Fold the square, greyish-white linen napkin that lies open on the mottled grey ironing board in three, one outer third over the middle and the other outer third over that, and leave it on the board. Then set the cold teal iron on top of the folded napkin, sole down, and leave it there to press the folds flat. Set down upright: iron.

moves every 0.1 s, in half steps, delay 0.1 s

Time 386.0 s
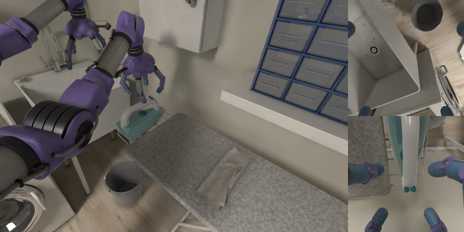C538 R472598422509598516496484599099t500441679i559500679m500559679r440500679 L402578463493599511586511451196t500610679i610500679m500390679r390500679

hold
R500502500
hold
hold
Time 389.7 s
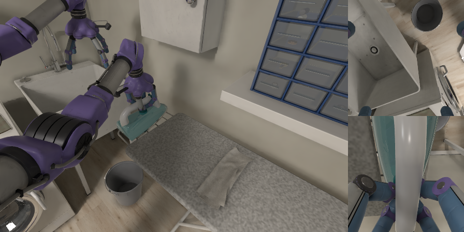C538 R470619422508598516496484599005t500487672i510500671m501512671r490498672 L402578463493599511586511451196t500610679i610500679m500390679r390500679

hold
Rt500511494i483500488m499482488r520502487
Ri482500488
R500482500t500511493
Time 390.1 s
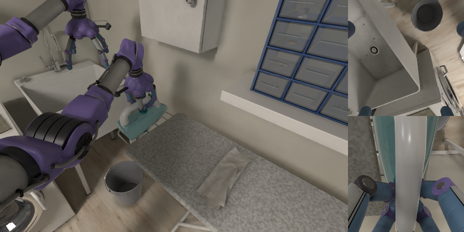C538 R470619422508598516496484599005t500488673i510500671m501512672r490498672 L402578463493599511586511451196t500610679i610500679m500390679r390500679

R500462500m499481488r521502486
R500442497500498500500t500512493
R502420496
R518426484i481500487m499481487
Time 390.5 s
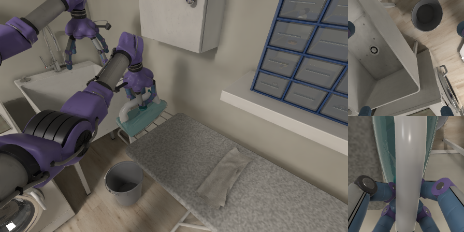C538 R470612422508598517495484599004t500488673i510500672m501512672r490498673 L402578463493599511586511451196t500610679i610500679m500390679r390500679

R544446462500498500500m499480487r521502485
R563476441500498500500
R572488436500498500500t500512492
R572492436499498499500r521501485
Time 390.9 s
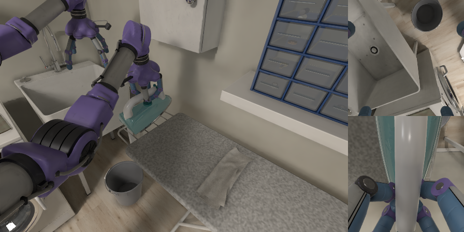C538 R479603414508598518494482598004t500488673i509500672m501511673r490499673 L402578463493599511586511451196t500610679i610500679m500390679r390500679

R572494436499498499500
R572494436500498500500i481501487
R573494435500498500500
R573494435499496499500
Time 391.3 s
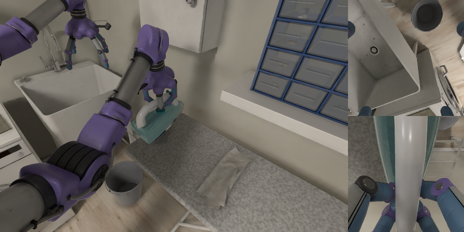C538 R494603401508598519492482598003t500488673i509499672m501511673r491499673 L402578463493599511587511451196t500610679i610500679m500390679r390500679

R572496436t500513492
R572496436499498499500
R572494436500498500500r522501485
R570494435500498500500m499480486
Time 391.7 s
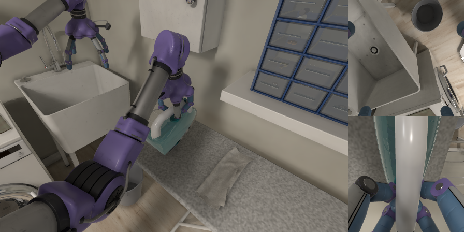C538 R509603388509598519490481598003t500488673i509500672m501511673r491499673 L402578463493599511587511451196t500610679i610500679m500390679r390500679

R567494434497498500500
R566498433497496500500i480501486
R566496433
R566496433499498501500
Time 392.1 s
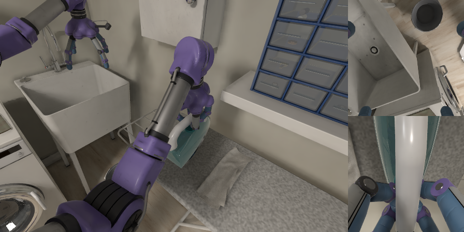C538 R524603374509598519487482598003t500488673i509500672m501511673r491499673 L402578463493599511587511451196t500610679i610500679m500390679r390500679

R566496433496498501500
R567496434496496501500
R566496433
R566496433497498500500
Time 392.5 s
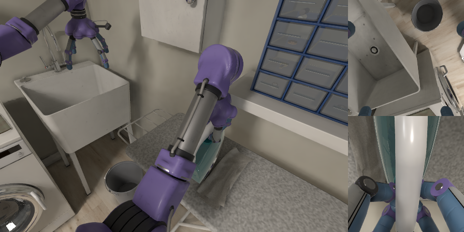C538 R538604360508598518485484598003t500488673i509500672m501511673r491499673 L402578463493599511587511451196t500610679i610500679m500390679r390500679

R566498433497498500500
R559504443496498501500
R544516456494498503500
R524524475493498504500
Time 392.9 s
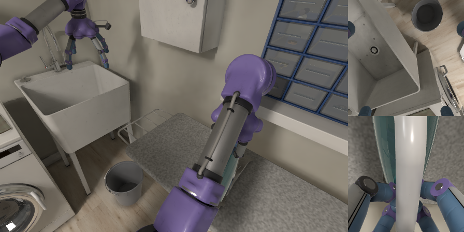C538 R551606347507599515484486598003t500488673i509500672m501511673r491499673 L402578463493599511586511451196t500610679i610500679m500390679r390500679

R509526492493500501500
R501522499493500501500
R500516500
R500508500496500501500
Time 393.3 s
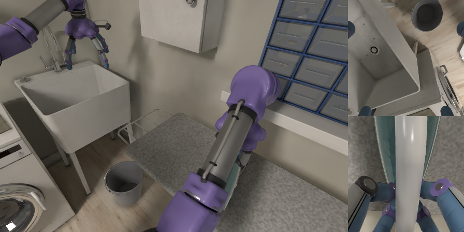C538 R553613345505599510483491598003t500488673i509500672m501511673r491499673 L402578463493599511587511451196t500610679i610500679m500390679r390500679

hold
R499492501500500500500
Rt500513492
hold
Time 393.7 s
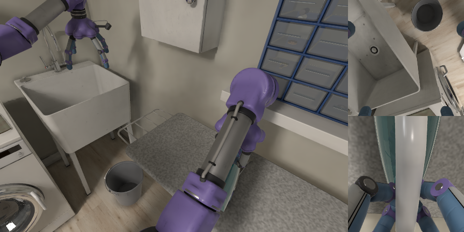C538 R552614345504599510483491598003t500488673i509500672m500511673r491499673 L402578463493599511586511451196t500610679i610500679m500390679r390500679

hold
Ri481500487m500480487
R500494500500502500500r521501485
R500496500500504500500m499481487
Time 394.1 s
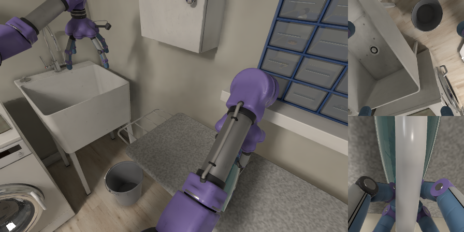C538 R553614345504599510484491598003t500488674i509500672m501511673r491499673 L402578463493599511586511451196t500610679i610500679m500390679r390500679

R499496501500506500500r521501486
R499496501500508500500t500512493i482501487
R499500501m499482488r520501486
R500504500i482501488r520501486
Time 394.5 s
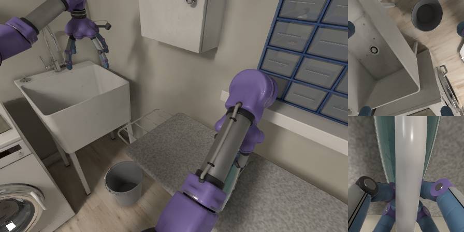C538 R552615345505599510488491599004t500488674i509500673m501511673r491499674 L402578463493599511587511451196t500610679i610500679m500390679r390500679

R500504500i483500489r519501487
R500504500t500511493m499483489
R500506500t500511494i484500490r518501488
R500508497t500510494m499484490
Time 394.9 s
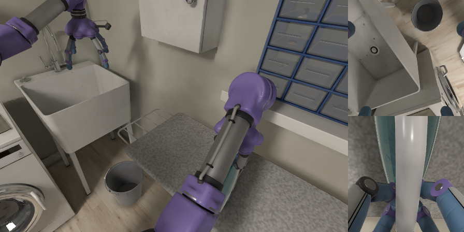C538 R552617345505599510488491599004t500488674i509500673m501512673r491499674 L402578463493599511586511451196t500610679i610500679m500390679r390500679

R499508499i485500490r517501489
R500492500i486500491m500485491
Rt500509494m500486491r516501490
R500492500
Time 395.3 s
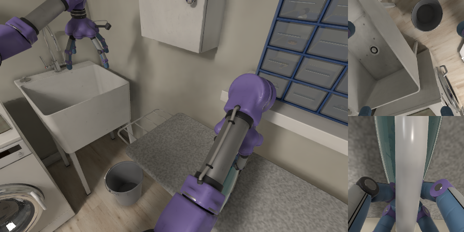C538 R553617345505599509488491599004t500488674i509500673m500512674r490499674 L402578463493599511586511451196t500610679i610500679m500390679r390500679

hold
hold
Rr516500490
R500500500t500507496i489500494m500489494r512500493
R500502500t500503499i496500498m500496498r504500498
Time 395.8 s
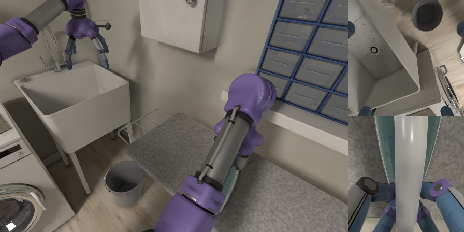C538 R553617345505599510488491599004t500488674i509500673m500512674r490499674 L402578463493599511586511451196t500610679i610500679m500390679r390500679

R499504499t500499500i501500500m500501500r499500500
Rt500497500i503500500m500503500r497500500
R499504499t500495499i505500499m500504499r496500499
R500502500t500483502i520500503m500519502r480501502
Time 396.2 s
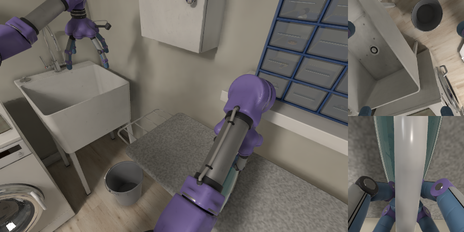C538 R552618345505599510488491599009t500485675i511500674m500514675r488499675 L402578463493599511586511451196t500610679i610500679m500390679r390500679

R500500500t500470503i532500504m500532504r469501503
R500494500t500467503i542500504m500539504r464501503
R500492500t500468501i536500502m500533502r464500502
Rt500479501i523500501m500521501
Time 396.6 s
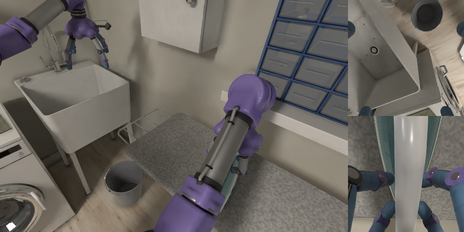C538 R552617345505599510488491599067t500456678i541500678m500543678r460500678 L402578463493599511586511451196t500610679i610500679m500390679r390500679

hold
hold
Rm500502500
Ri501500500
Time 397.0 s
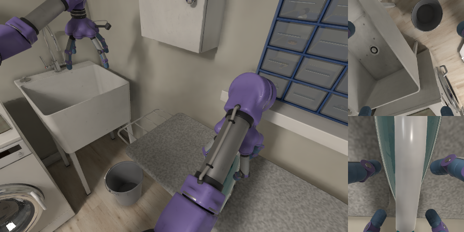C538 R552617345505599510488491599109t500435679i564500678m500564679r436500679 L402578463493599511587511451196t500610679i610500679m500390679r390500679

R499490499503500500500t500490500i511500500m500511500r489500500
R499472499509500497500
R500452497513500496500
R503438494516500493500
R518436484517500495500
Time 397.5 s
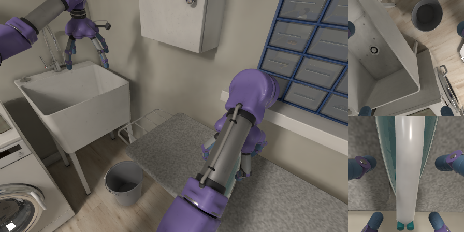C538 R552610345507598516488485598128t500426679i574500679m500574679r426500679 L402578463493599511587511451196t500610679i610500679m500390679r390500679

R540446463516498499500
R557458447514498503500
R564466440514498503500
R563470441511498503500
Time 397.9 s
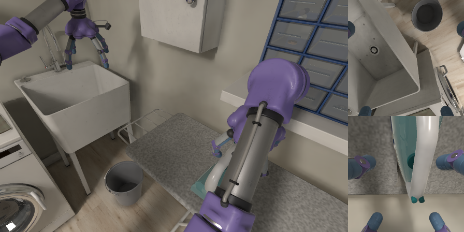C538 R560600339508596526487476596129t500426679i574500678m500575679r425500679 L402578463493599511586511451196t500610679i610500679m500390679r390500679

R559474445510498502500
R548478455510500502500
R537482463507500502500
R529486473504500502500
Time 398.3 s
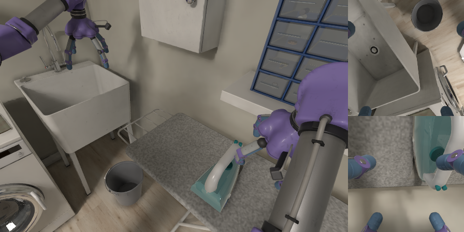C538 R573593327506594534487467594129t500426679i574500678m500575679r425500679 L402578463493599511587511451196t500610679i610500679m500390679r390500679

R520490481504500502500
R513494488
R506498495
hold
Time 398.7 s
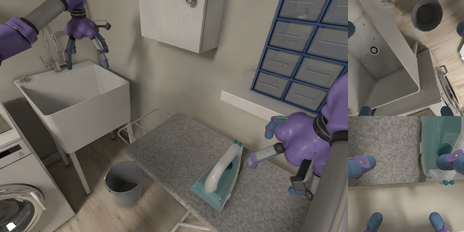C538 R576592324505593536487465593129t500426679i574500678m500575679r425500679 L402578463493599511587511451196t500610679i610500679m500390679r390500679

R500500500
hold
hold
hold
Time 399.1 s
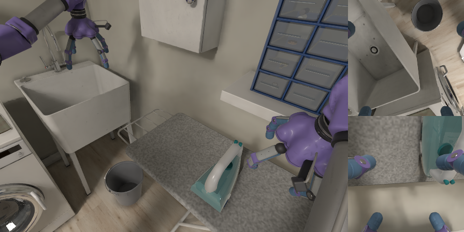C538 R576591324505593536487465593129t500426679i574500678m500575679r425500679 L402578463493599511586511451196t500610679i610500679m500390679r390500679

hold
hold
hold
hold
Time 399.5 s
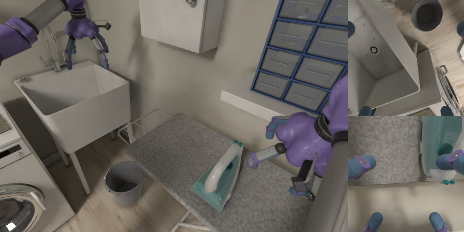C538 R576591324505593536487465593129t500426679i574500678m500575679r425500679 L402578463493599511587511451196t500610679i610500679m500390679r390500679

done
